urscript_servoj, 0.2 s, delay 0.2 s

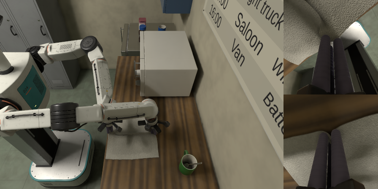R joints 110 9 36 57 116 67 160, 808 -140 883, 16 0 -99, 50 -86 8, 9. L joints 103 2 73 83 -43 -91 73, 540 -141 906, -7 0 -100, -49 -87 4, 9. Torso joints 704. Camera 725 -676 1842, 1 66 -75, 100 -1 0
servoj([1.9266, 0.1595, 0.6322, 0.9865, 2.0193, 1.1635, 2.7897]) # right
rq_move(235) # right
servoj([1.8063, 0.0345, 1.2725, 1.4439, -0.7555, -1.5918, 1.2764]) # left
rq_move(235) # left
set_torso([0.704])

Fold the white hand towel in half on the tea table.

servoj([1.9633, 0.1403, 0.6055, 0.9691, 2.0573, 1.2042, 2.7525]) # right
rq_move(245) # right
servoj([1.8071, 0.0343, 1.2729, 1.4439, -0.7543, -1.5926, 1.2767]) # left
rq_move(245) # left
